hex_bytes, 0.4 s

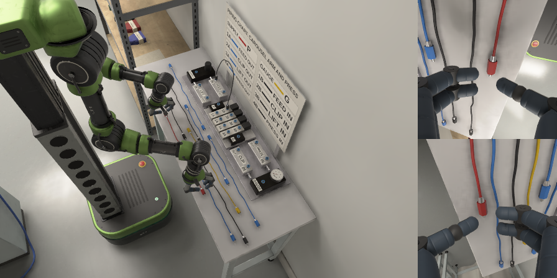R -21 1267 564, 30 95 -6, 89 -25 39, 21, tips 0 -20 130, 12 18 130, -12 19 130. L -217 1266 982, 15 95 27, -87 26 -43, 22, tips 0 20 129, 12 -19 130, -12 -19 130. Base. Camera 2105, 0 84 54, 100 0 0

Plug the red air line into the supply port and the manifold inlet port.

81C77C8F68BF8517F5E1D80081280A8007ED8088007E780883B86390873C85281DE1E8007DD7FD80082180480081F807800800800
